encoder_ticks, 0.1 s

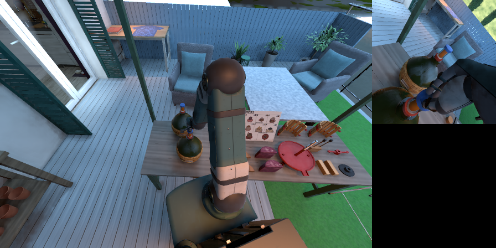R joints 6 29 135 -21 0, 505 -29 1083, 0 0 -100, 99 -10 0, 10, tips 15 34 125, 21 59 126, 4 59 126. Torso joints 859. Base. Head -17 52. Camera 11 151 1804, 59 -18 -78, -29 -96 0
2112,2378,3580,1813,2051,10,15,34,125,21,59,126,4,59,126,859,0,0,2048,1853,2636

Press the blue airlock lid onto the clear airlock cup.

2112,2402,3573,1798,2051,8,15,35,125,21,58,126,4,58,125,858,0,0,2048,1854,2636
